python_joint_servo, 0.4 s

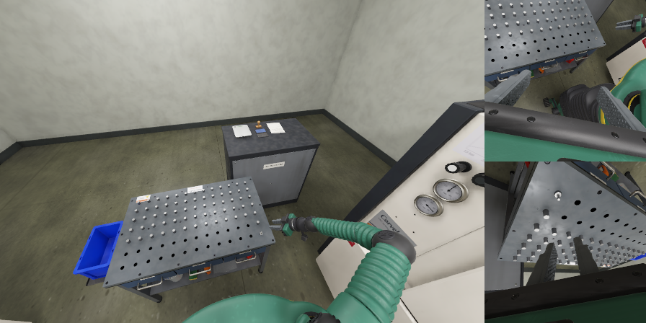R joints 69 86 43 97 -12 12 -93, 529 -299 1002, 47 48 -74, -71 70 0, 30. L joints 59 -1 -31 126 28 85 51, 190 382 1393, 47 -43 -77, -52 -84 15, 110. Torso joints 930. Base. Head -12 42. Camera 122 -28 1924, 72 -15 -67, -21 -98 0
right.servo_j([1.198, 1.494, 0.752, 1.690, -0.210, 0.215, -1.624])
right.gripper.move(0.030)
left.servo_j([1.036, -0.012, -0.535, 2.194, 0.488, 1.484, 0.890])
left.gripper.move(0.110)
torso.move(0.930)
base.move(0.000, 0.000, 0.000)
head.move(-0.211, 0.733)

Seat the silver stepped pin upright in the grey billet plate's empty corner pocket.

finish()
